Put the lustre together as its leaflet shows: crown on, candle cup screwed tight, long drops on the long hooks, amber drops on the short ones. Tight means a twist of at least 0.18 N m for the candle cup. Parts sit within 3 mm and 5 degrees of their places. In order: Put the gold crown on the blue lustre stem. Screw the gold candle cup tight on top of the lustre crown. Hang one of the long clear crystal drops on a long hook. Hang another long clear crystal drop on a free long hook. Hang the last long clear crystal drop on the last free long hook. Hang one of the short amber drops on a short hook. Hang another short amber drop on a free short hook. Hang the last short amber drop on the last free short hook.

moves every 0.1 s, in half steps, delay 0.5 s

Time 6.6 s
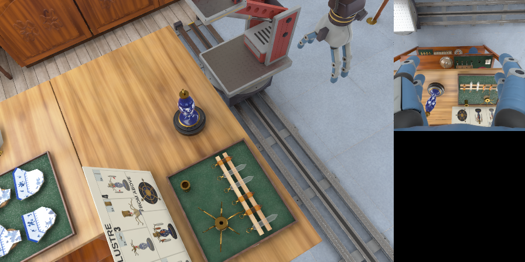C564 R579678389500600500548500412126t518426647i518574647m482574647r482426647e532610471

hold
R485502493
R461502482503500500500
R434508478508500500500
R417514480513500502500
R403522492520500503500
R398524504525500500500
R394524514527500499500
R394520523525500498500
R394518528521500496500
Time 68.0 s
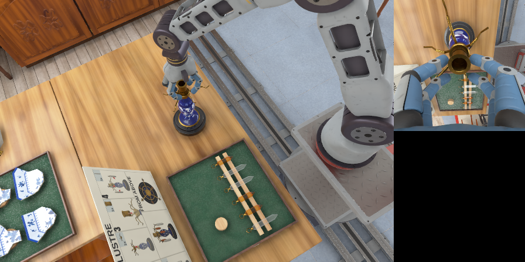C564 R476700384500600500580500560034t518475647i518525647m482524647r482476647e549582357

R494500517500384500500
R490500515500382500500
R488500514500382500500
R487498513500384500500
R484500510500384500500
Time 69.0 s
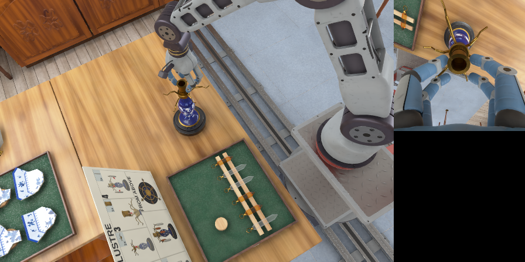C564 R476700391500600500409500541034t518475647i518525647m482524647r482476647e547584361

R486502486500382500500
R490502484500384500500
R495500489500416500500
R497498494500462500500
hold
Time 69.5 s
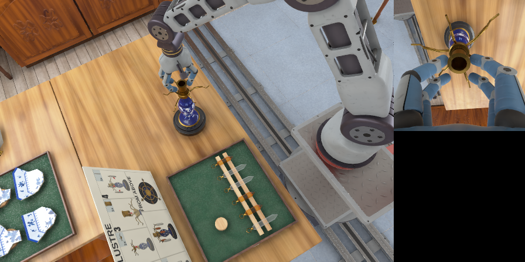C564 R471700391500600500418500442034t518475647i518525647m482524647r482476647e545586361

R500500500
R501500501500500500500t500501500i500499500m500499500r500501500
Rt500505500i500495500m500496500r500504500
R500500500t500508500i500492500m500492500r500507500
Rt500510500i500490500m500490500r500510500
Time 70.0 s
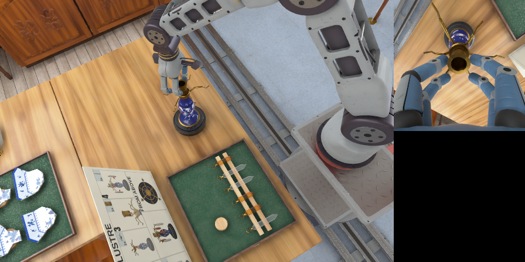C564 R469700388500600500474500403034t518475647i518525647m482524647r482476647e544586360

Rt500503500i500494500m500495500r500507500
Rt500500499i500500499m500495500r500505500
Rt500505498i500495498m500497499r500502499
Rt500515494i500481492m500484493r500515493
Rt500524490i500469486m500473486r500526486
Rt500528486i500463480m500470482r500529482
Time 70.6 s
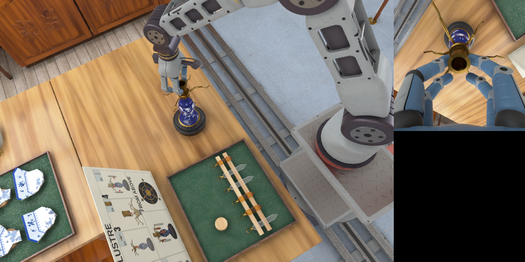C564 R469700388500600500474500403022t518481648i518519648m482516647r482483647e544586360

Rt500527487m500476486r500523486
Rm500477486
R500500500499502501500
R501500504499534501500
R505500511500582500500
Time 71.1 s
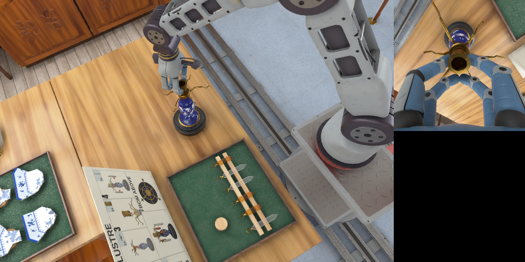C564 R469700388500600500474500403019t518482647i518518646m482504642r482494642e544586360

R510500513500612500500
R513500513500622500500
R515500510500622500500
R517500506500622500500
R517500500500622500500
R517500497500622500500
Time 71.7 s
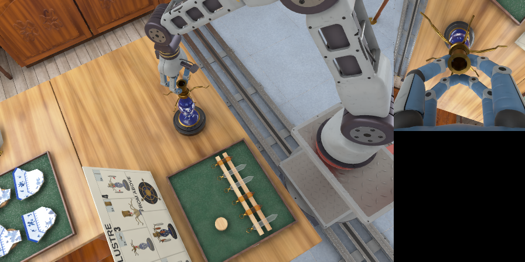C564 R471700390500600500433500426019t518482647i518518646m482504642r482494642e544586361

R517502495500622500500
R516502490500624500500
R513502487500624500500
R509502486500620500500
R504502487500588500500
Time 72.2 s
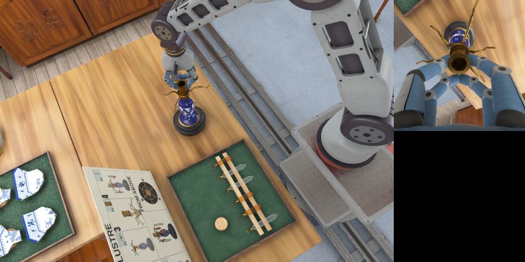C564 R475700392500600500403500524019t518482647i518518646m482504642r482494642e547584361

R500502494500542500500
R499502499
hold
R499502499500500500500
R499502499500514500500
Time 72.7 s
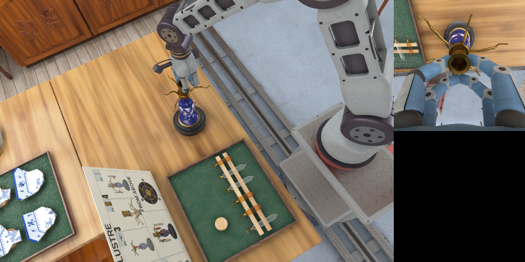C564 R478700389500600500468500595019t518482647i518518646m482504642r482494642e549583359

R500504494500536500500
R499504493500550500500
R499504493500552500500
R500504494500538500500
R500504497500518500500
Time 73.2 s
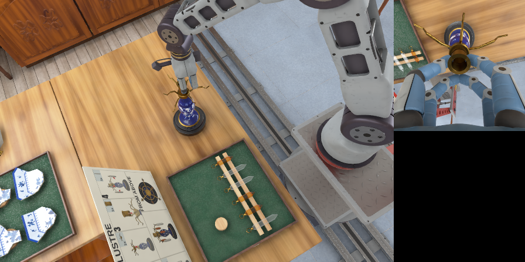C564 R478700388500600500476500597019t518482647i518518646m482504642r482494642e549582359

hold
hold
R499506496501528499500i499464481
R496506493501552499500t502527487i499464481
R497506494499542499500i499464481
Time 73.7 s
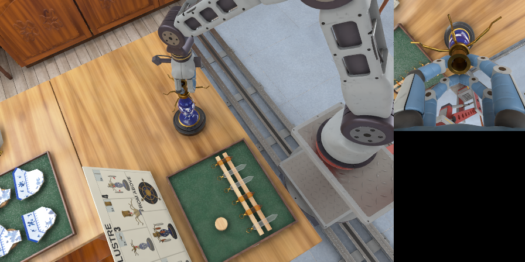C564 R478700387499600500510500600019t517482647i518518646m482504642r482494642e550582358

Ri498464481
Ri498464481
Ri498464481
Rt501521491i498471487m500483490r500518490
Rt501507498i499490497m500494497r500506497
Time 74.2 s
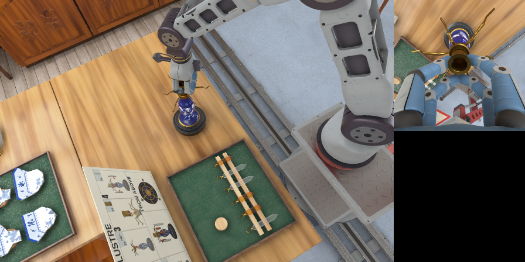C564 R478700386500600500532500595020t517483647i518518646m482504642r482494642e550582358

Rt500499500i500500501m500500501r500500501
Ri500501500m500501500r500499500
hold
Rt500500499i500500499m500500499r500500499
Rt500498500i500502500m500502500r500498500
Rt501494499i500506499m500510501r500490501
Rt502490500i500509500m500516503r500485503
Rt502494500i500506500m500516503r500486503
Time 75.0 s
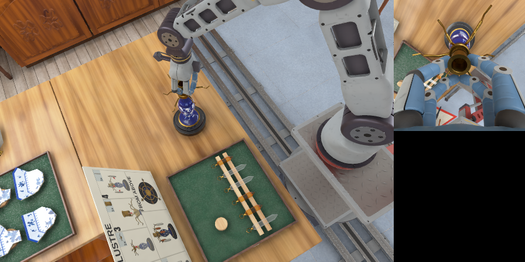C564 R478701386500600500534500594024t517480647i518520647m482507644r482493643e549582358

Rt501499500i500501500r500490502
Rt500502500m500506501r500494501
R500498500
R500484500
R500468497
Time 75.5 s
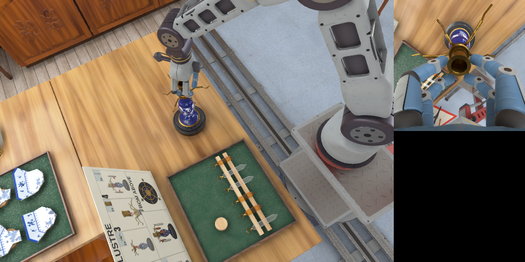C564 R478701386500600500534500594040t518472646i518528647m482520646r482480645e549582358

R503456492499490499500
R507454485497474497500
R516462468494448494500
R522476454489428491500
R525492445485416490500
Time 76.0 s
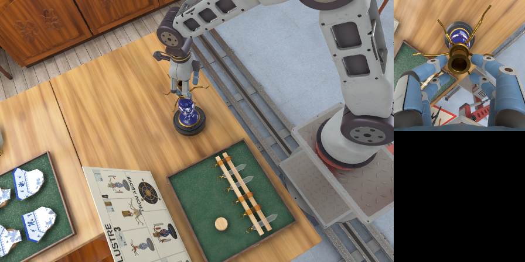C564 R478698385500600500534500594037t518473646i518527646m482526647r482474646e551581358

R528502445483412488500
R529514444480410488500
R529524444476412487500
R529534447475414486500
R528540448472414485500
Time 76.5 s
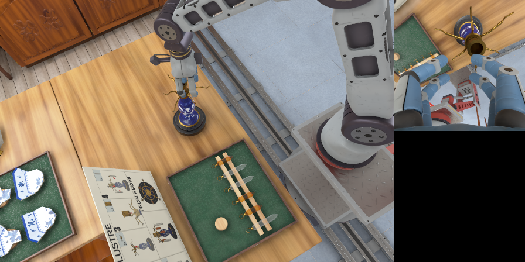C564 R482690377507600494487507599037t518473646i518527646m482526647r482474646e555579354

R529550449469416485500
R530556451468418484500
R535564452468420481500
R533568454468422481500
R533568454465422481500
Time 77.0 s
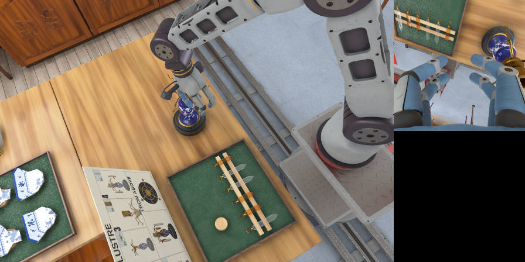C564 R490696362526596487423529558037t518473646i518527646m482526647r482474646e549581352

R533566457463422483500
R532564458463422483500
R529560461463422483500
R526556461463422483500
R525554462461422482500
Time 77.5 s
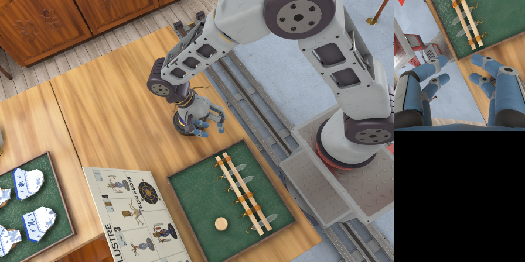C564 R500712350550586488414548484037t518473646i518527646m482526647r482474646e534591348

R523552464461424482500
R523550466459424481500
R522548468461426480500
R519546471462428481500
R514542475466438483500
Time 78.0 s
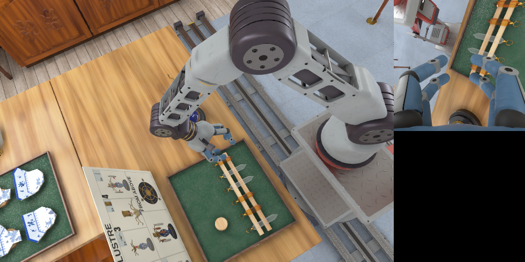C564 R507727340567574503457542420037t518473646i518527646m482526647r482474646e520603338

R512538480472448483500
R509532486479462487500
R507526490486472491500
R504514496493486496500
hold
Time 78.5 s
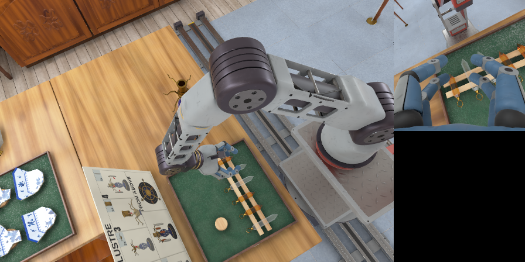C564 R513739333571566524521513403037t518473646i518527646m482526647r482474646e512614325

hold
hold
R493514498500496500500t500501500i500499500m500498500r500501500
R490526498500492500500t500505500i500495500m500495500r500504500
R493532498
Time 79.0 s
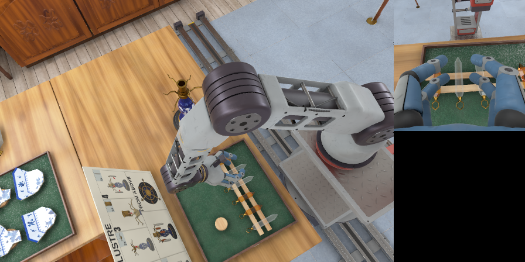C564 R514744331570564532542500409037t518473646i518527646m482526647r482474646e510619320

R497528500t500505500i500495500m500495500r500504500
R499526501t500501500i500499500m500499500r500501500
R499520501t500506498i500491497m500491497r500509497
R500512500t500501500i500499500m500499500r500501500
Rt500501500i500498500m500498500r500501500
Rt500506499i500492498m500490497r500509498
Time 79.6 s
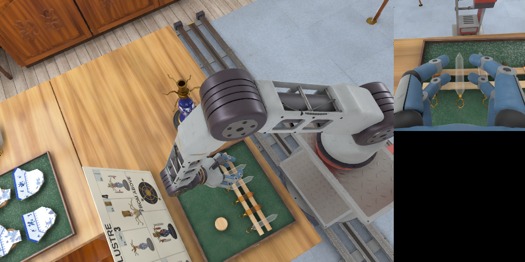C564 R513749331569564534545500410029t518478646i518523646m482522647r482477646e508624318

Rt500513495i500482493m500482493r500518494
Rt500511496i500484494
Rt500493502i500508503m500506502r500496502
Rt500493504i500509505m500505502
Rt500498504i500505505m500504502
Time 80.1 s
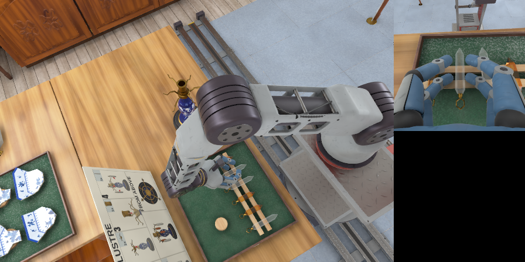C564 R513753331569564534545500410021t518481646i518518646m482518646r482481645e507626318

R500504500t500502501r500497501
Rt500504500i500496500
Rt500506500i500495500
Rt500505500i500495500
Rt500505500i500495500
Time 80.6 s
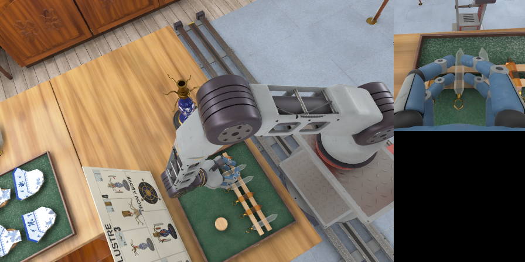C564 R513752331569564534545500410013t518484646i518514645m482516645r482483646e507626318

Rt500503500i500497500m500502501r500498501
Rt500503498i500496497m500497499r500503499
Ri500496497
Rt500504498i500495497m500495499r500505499
hold
